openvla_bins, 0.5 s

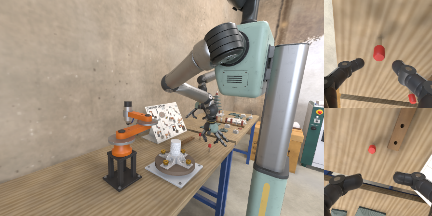R 303 89 1241, -4 98 19, -95 -9 29, 39, tips 0 -29 129, 23 102 129, 0 28 131, -23 103 129. L 331 225 1052, 9 91 40, -87 -12 48, 40, tips 0 30 145, 23 -99 133, 0 -28 147, -23 -103 129. Base. Camera 496, 4 -98 -19

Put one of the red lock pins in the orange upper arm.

128 128 128 128 128 128 79 128 128 128 128 128 128 128 128 128 128 128 128 129 143 134 130 128 127 81 128 128 128 128 128 128 128 128 128 128 128 128 128 128 128
